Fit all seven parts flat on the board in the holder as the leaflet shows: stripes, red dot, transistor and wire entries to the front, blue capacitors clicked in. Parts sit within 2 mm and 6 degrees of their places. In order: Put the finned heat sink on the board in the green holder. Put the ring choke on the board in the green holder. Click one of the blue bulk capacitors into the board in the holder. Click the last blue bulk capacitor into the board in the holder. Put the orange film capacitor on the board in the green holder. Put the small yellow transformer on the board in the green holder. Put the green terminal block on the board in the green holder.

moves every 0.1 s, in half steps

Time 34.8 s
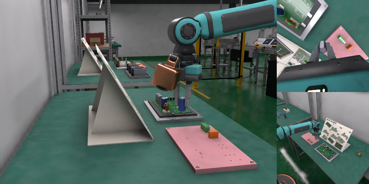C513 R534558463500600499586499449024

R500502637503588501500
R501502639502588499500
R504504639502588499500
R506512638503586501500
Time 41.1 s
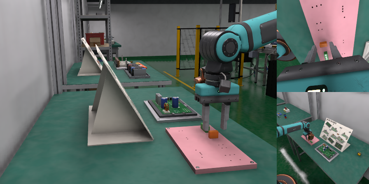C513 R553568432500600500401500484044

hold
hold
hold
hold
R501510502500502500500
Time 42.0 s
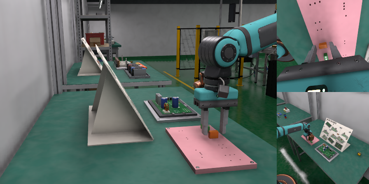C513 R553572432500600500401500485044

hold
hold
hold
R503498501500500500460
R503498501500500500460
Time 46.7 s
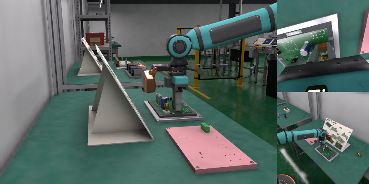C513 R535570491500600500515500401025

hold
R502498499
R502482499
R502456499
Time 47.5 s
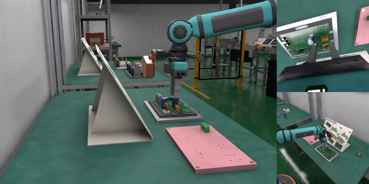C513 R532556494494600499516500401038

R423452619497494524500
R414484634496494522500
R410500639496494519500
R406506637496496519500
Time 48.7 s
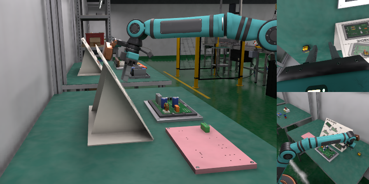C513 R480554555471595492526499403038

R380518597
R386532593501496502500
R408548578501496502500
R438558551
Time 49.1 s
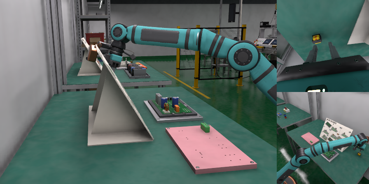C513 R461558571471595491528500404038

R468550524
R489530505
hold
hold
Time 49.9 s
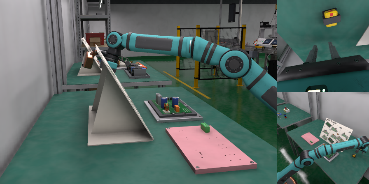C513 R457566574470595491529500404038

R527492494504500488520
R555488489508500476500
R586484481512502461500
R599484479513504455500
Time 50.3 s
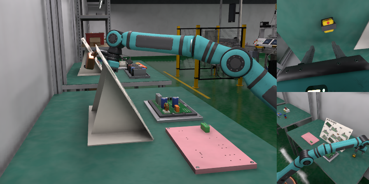C513 R463565573480598494529500404058

R586498481511504459500
R563510487507502471500
R533514492
R517508496503500493500
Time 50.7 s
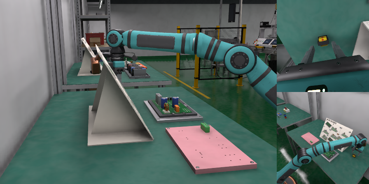C513 R475566571499600499528500404058

R508498497
hold
hold
hold
hold
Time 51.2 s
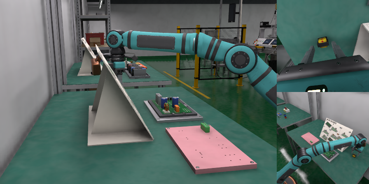C513 R475566571500600500528500404058

R502512499
R501526497
R502536496
R502532496
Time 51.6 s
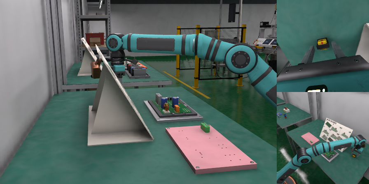C513 R475570570500600500528500404058

R503518498
R502508499500500500500
R502500499
hold
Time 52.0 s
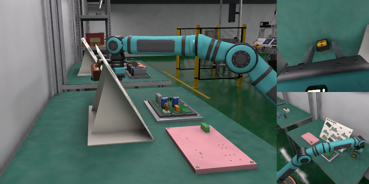C513 R475573570500600500528500404058

hold
hold
hold
R502496499500500500460
R502496499500500500460
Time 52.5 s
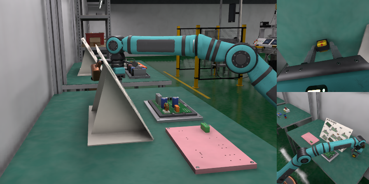C513 R475573570500600500528500404039

R502496499500500500460
R503496498500500500490
R503492498500500500490
R505470497500500500490
R513444494
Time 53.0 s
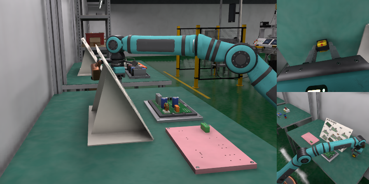C513 R475571570501600500527500404039

R542420477500502500500
R575414454500504500500
R608432435500506500500
R629456426501508502500
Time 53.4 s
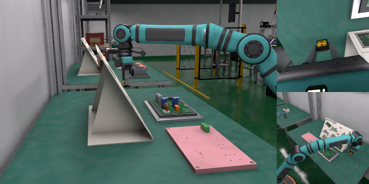C513 R487559563500600500525500403039

R640482421500508500500
R644492416500508500500
R642494407500506500500
R637492396500508500500
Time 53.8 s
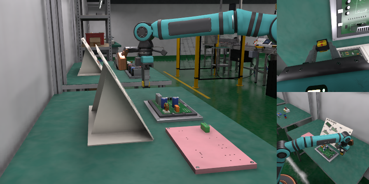C513 R510558549500600500521500402039

R625488385
R614486376499508498500
R600502373499508498500
R588522376
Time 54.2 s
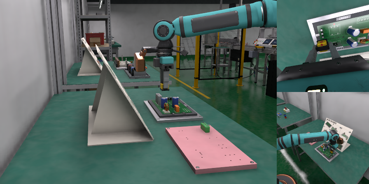C513 R529558529500600500517500401039

R564542405500506500500
R539552440
R517542474
hold
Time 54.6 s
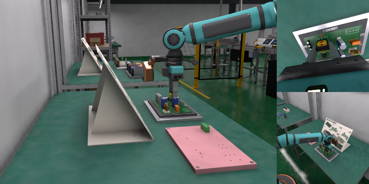C513 R535566519501600501515500401039

hold
hold
R504500499
R506506501500498500500
R507510500
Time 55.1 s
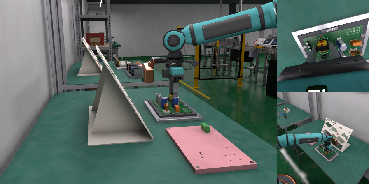C513 R536567519500600500515500401039

R506510501
R504508499
R504508499
hold
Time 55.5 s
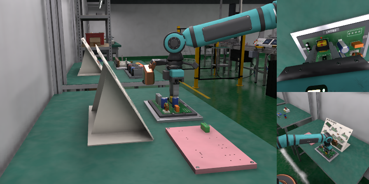C513 R536569519500600500516500401039

hold
hold
R504504499500500500514
R504504499500500500513
hold
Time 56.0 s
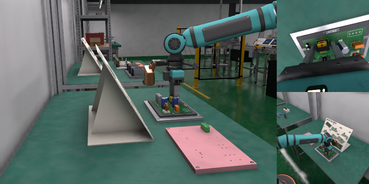C513 R536570519500600500515500401052

R502496499
R502482499
R502458499
R505422489
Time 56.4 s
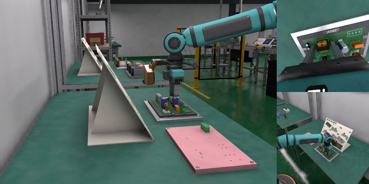C513 R536568519500600500515500401052

R512386471
R517390436
R522426396
R524478364
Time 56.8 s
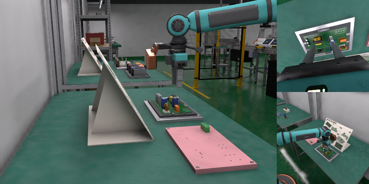C513 R538551511500600500516500401052

R526514345
R530530340
R532536339
R535536340
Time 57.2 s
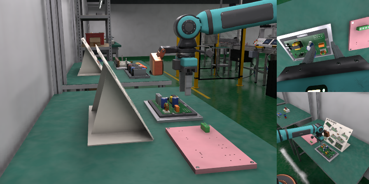C513 R542555485500600501516501401052

R533534341
R534534345
R534536350
R531540371
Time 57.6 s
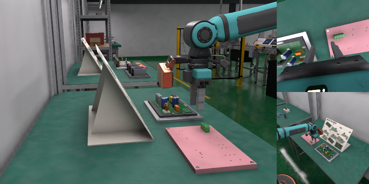C513 R547561460500600501516501401052

R527542403497502499500
R516536441
R508524473
hold
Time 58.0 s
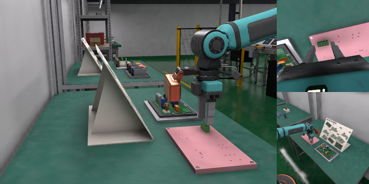C513 R551567447500600500515500401052

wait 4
R501498502
hold
hold
R501508504500500500506
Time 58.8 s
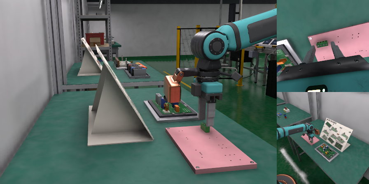C513 R551568447500600500515500401052

R501518504
R501526504
R501524502
R501514502501498502500
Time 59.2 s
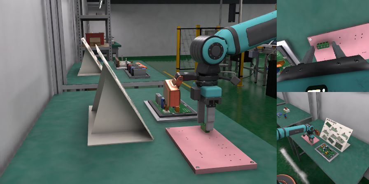C513 R550571447501600500515500401058

hold
hold
hold
R503498501500500500460
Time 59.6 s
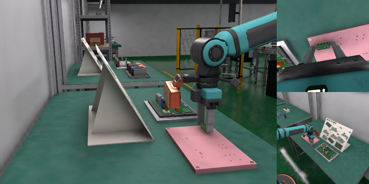C513 R550572447500600500516500401058

R503498501500500500460
R503498501500500500460
R501498502500500500490
R501486502500500500490
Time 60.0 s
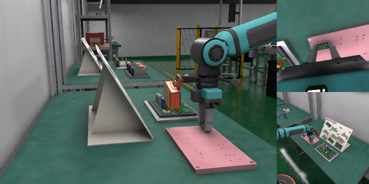C513 R550572447500600500516500401039

R501466502500500500490
R498444523
R492428556
R487434595
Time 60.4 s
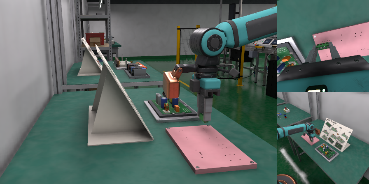C513 R550564452500600500516500401039

R483452626
R482476642
R482494646
R483508644
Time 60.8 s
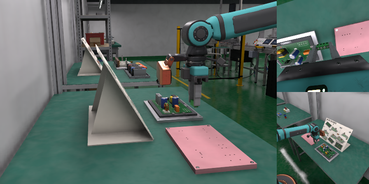C513 R546560475500600499516499401039

R484520638
R488532616
R491542580
R497538543
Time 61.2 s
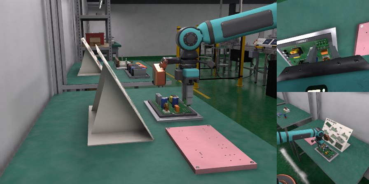C513 R544565493500600500515500401039

R499524517
hold
R503500501
R502498499500502500500
hold
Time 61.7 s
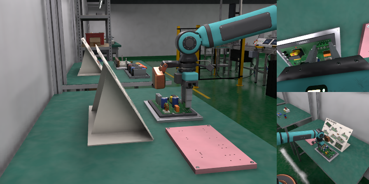C513 R544568494500600500515500401039

hold
R503500498
R503502498
R503506498
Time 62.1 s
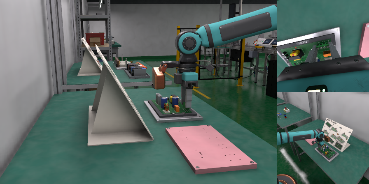C513 R544568494500600500515500401039

R502508499
R502508499
R503508501
hold
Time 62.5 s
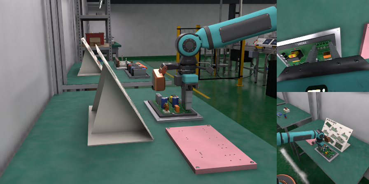C513 R544570494500600500515500401039

R503502501
hold
hold
R502500499500500500515
R502500499500500500513
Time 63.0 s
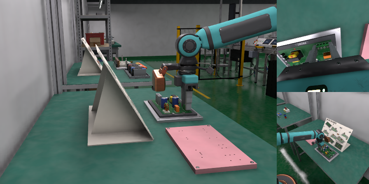C513 R544570494500600500515500401047

hold
hold
R503484501
R503462501
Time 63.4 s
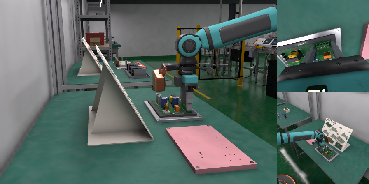C513 R544570494500600500515500401052

R508430502
R517396503
R543382507
R574388510
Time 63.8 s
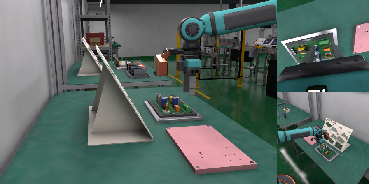C513 R548554495500600500515500401052

R593414513
R589440510
R562466507
R534484504
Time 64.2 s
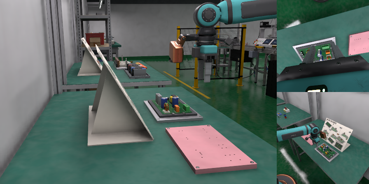C513 R561544497500600500515500401052

R513494501
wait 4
R503496498
hold
hold
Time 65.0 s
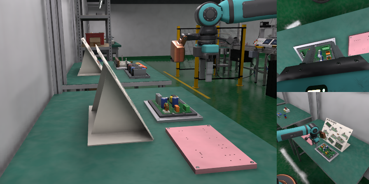C513 R562544497500600500515500401052

hold
hold
hold
hold
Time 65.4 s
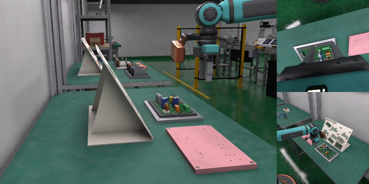C513 R562544497500600500515500401052

hold
hold
hold
hold
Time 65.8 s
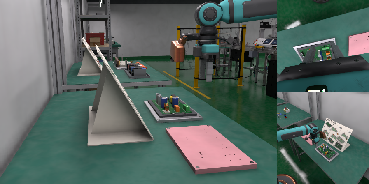C513 R562544497500600500515500401052

done
